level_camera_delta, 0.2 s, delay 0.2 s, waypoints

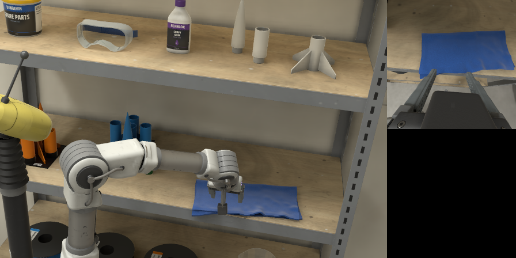R 143 847 1196, 13 79 60, 98 0 -21, 66. Camera 930, 3 47 88, 100 -6 0

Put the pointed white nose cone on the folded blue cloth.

R496496489514499497500
